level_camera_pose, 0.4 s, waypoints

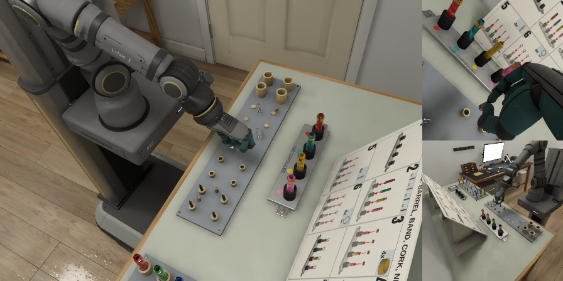R -21 697 482, 0 100 0, 88 0 -48, 0, tips 15 29 90, 16 46 92, 6 37 54. Base. Camera 1636, -9 80 59, 99 12 0
R495674371500600500588500452000t500500500i500500500m500500500 B500500500

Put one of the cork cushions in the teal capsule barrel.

R524665373500600500588500452000t500503498i500497498m500500501
